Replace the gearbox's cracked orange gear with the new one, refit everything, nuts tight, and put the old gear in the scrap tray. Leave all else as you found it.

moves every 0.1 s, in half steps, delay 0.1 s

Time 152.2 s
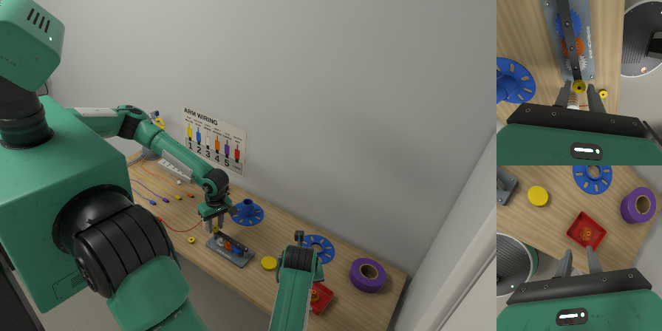C535 R546710396522591535596474506029e506674289 L478725463500600499423499436033e400642505

L498498499501382498500
L497498501501380498500
L497498501502380501500
L497498501502380501500
L498498499500380500500
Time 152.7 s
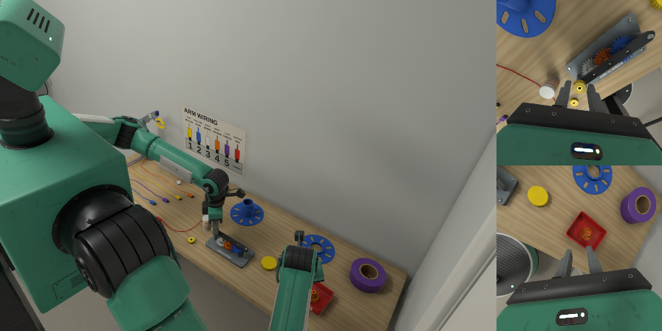C535 R546710396522591535596474506029e506674289 L479725463499600500520500402033e396651503

L498500499500380500500
L496500500502380501500
L496498500502382501500
L498498499503382499500e490532481
L498498499503380499500
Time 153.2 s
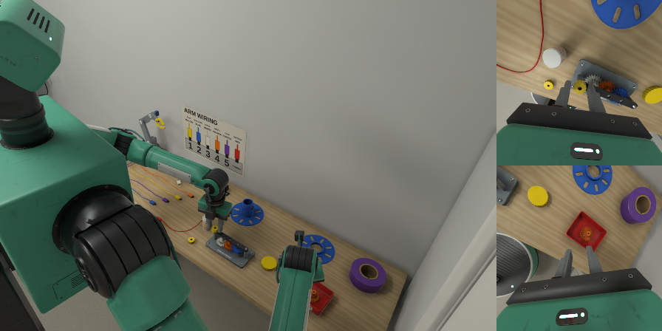C535 R547710396522591535596474506029e506674289 L478725463500600499596500471033e392661498

L498498499502380501500
L498498499500380500500
L497500501500380500500
L497500501500388500500
L496500500502422501500
